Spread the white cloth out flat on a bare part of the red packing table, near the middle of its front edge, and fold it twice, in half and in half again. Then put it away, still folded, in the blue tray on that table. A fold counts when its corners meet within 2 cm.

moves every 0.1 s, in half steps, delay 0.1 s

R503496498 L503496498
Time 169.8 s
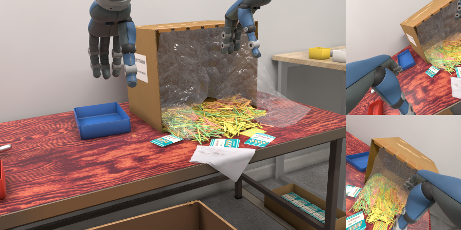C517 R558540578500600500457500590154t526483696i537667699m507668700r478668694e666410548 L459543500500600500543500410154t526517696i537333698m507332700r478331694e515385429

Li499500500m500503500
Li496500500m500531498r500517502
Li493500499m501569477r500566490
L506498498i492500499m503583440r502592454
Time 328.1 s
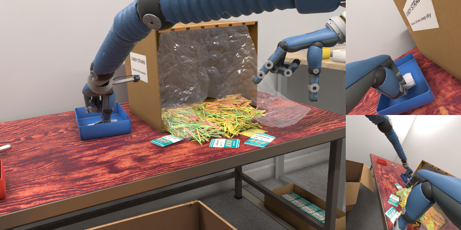C517 R586566534468595500408469524111t527482696i527667697m510570619r481565606e736496577 L424606591494599516542517411000t526441699i530414701m511428601r481431590e494497469

hold
hold
hold
L505492497
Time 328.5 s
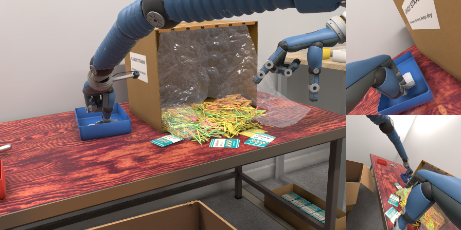C517 R587566534468595500408469524111t527482696i527667697m510570619r481565606e736496577 L424605591494599513542514410000t526441699i530414701m511428601r481431590e496497471

hold
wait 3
L507492496
L508490495
hold
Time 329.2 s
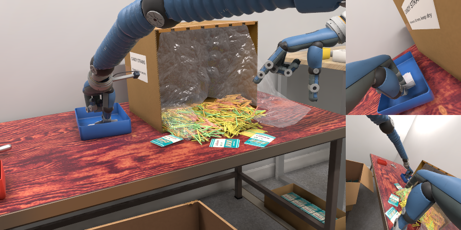C517 R587566534468595500408469524111t527482696i527667697m510570619r481565606e736496577 L424605591494599513542514410000t526441699i530414701m511428601r481431590e495496471

hold
hold
hold
hold
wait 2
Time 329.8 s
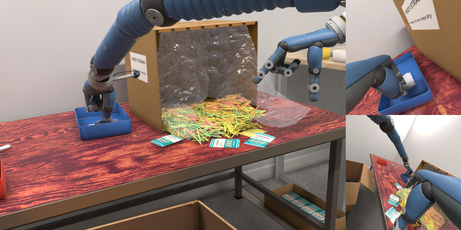C517 R587566534468595500408469524111t527482696i527667697m510570619r481565606e736496577 L424605591494599513542514410000t526441699i530414701m511428601r481431590e495495471

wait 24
L503492498t501489496i502510497m500500501r500501501
L503492501t501503498i499492501m500501508r500503507
L502492503t500519499i497479500m500502514r500500510
L502492503t500524500i497480499m500499512r500502513
L503490505500500500500i498480498r500502510
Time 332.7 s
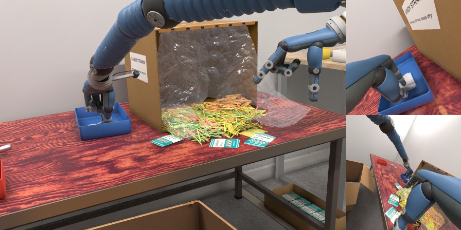C517 R587566534468595500408469524111t527482696i527667697m510570619r481565606e736496577 L424605592494599513542514410018t526457698i528397701m511429614r481433601e496497472

L505488504t500507500m500500504
L505486504t500503500m500501502
L504482502t500501499m500501502
L503470501m499501502
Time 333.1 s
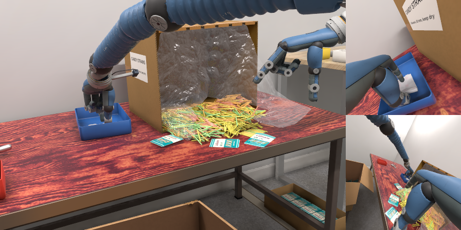C517 R587566534468595500408469524111t527482696i527667697m510570619r481565606e736496577 L423604593495599512542513410032t526465698i527386700m511429618r481435607e497499473

L503456501
L503442501m500500501
L503436498
L501436490501500502500
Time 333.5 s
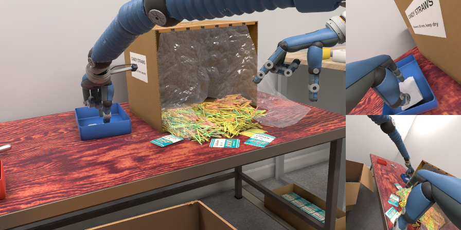C517 R587566534468595500408469524111t527482696i527667697m510570619r481565606e736496577 L423597594494599513542514410032t526465698i527386700m511430620r481435607e497494473

L495440474504500502500
L486448452508500505500
L474458434509500503500
L472470430508500502500
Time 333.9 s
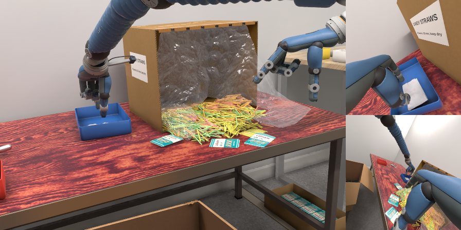C517 R587566534468595499408469524111t527482696i527667697m510570619r481565606e736496577 L420589588492598516542518411032t526465698i527386700m511430620r481435607e491482464

L474482438506500501500
L486488459
hold
hold
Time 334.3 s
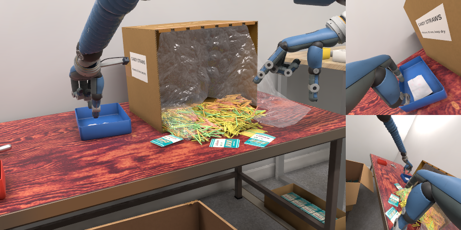C517 R587566534468595500408469524111t527482696i527667697m510570619r481565606e736496577 L416587581491598519542521412032t526465698i527386700m511430620r481435607e486480456

hold
L503494498
hold
hold
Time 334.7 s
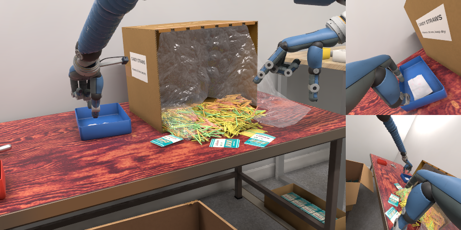C517 R587566534468595500408469524111t527482696i527667697m510570619r481565606e736496577 L416587580491598519542520412032t526465698i527386700m511430620r481435607e487480456

hold
hold
L506492498
hold
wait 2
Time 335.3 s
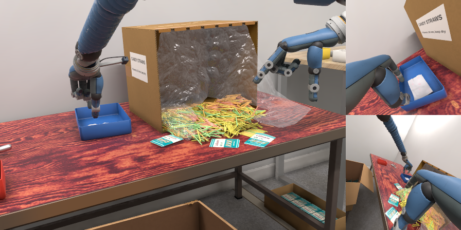C517 R587566534468595500408469524111t527482696i527667697m510570619r481565606e736496577 L416587580492598519542520411032t526465698i527386700m511430620r481435607e487479456

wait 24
L511482484t500503500i499497500
L518466469t500511500i499488500
L527446447497500499500t500519500i499480500
L537432431t501524500i500476500
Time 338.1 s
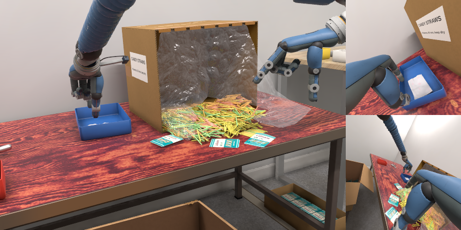C517 R586566534468595500408469524111t527482696i527667697m510570619r481565606e736496577 L417585578491598519542521412043t526473698i527377700m511430620r481435607e485472452

R503496498500500500500 L544424417493502497500t500526500i500476500
L549424406492502495500t500523501i500476500
L553434394t500520500i500481499
L556448388490502495500t501512499i501487497
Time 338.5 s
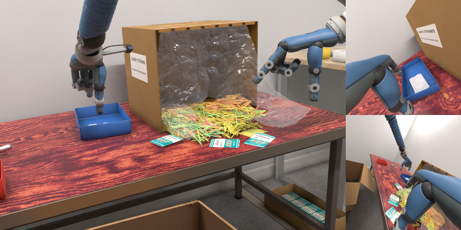C517 R587566534468595499408469524111t527482696i527667697m510570619r481565606e736496577 L423574565491598518542520411094t526505698i526342700m511430620r481435607e486452440

R503498501 L560462383490502495500t500509498
L561468380488502493500
L562472379488500493500
L562474379488500493500
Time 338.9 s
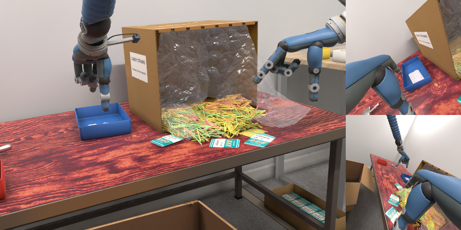C517 R587566534468595499408469524111t527482696i527667697m510570619r481565606e736496577 L433567543492599515542517411107t526517696i527340700m511430620r481435607e489437427

L562474379488502493500
L561476380488502493500
L556476388490502495500
L551478398490502495500
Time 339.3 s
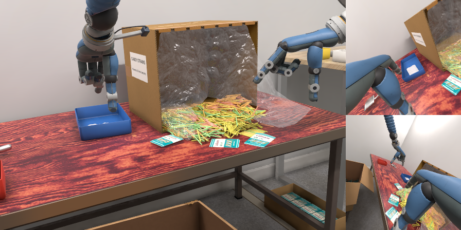C517 R587566534468595499408469524111t527482696i527667697m510570619r481565606e736496577 L441564525494599513543514411107t526517696i527340700m511430620r481435607e494426413

L544482417
L534486435
L522490460492500495500
hold
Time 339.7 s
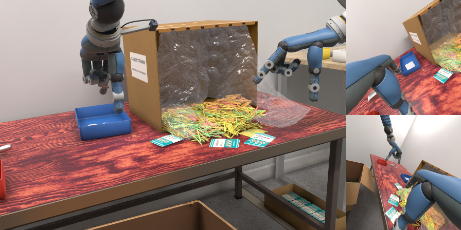C517 R587566534468595499408469524111t527482696i527667697m510570619r481565606e736496577 L448561512495599510542511410107t526517696i527340700m511430620r481435607e497421405

hold
hold
hold
hold
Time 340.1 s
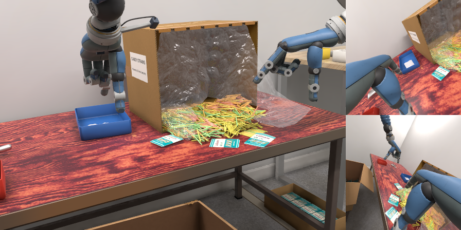C517 R587566535468595499408469524111t527482696i527667697m510570619r481565606e736496577 L448561511497600508543509410107t526517696i527340700m511430620r481435607e498420406

hold
hold
hold
hold
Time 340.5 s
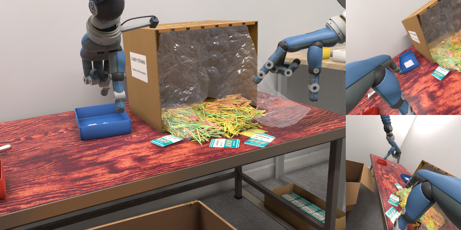C517 R587566534468595499408469524111t527482696i527667697m510570619r481565606e736496577 L448561510497600508543508410107t526517696i527340700m511430620r481435607e498420406

hold
hold
hold
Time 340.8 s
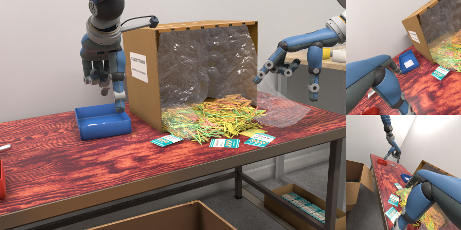C517 R587566535468595499408469524111t527482696i527667697m510570619r481565606e736496577 L448561510497600508543508410107t526517696i527340700m511430620r481435607e498420406

hold
hold
hold
hold
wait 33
done
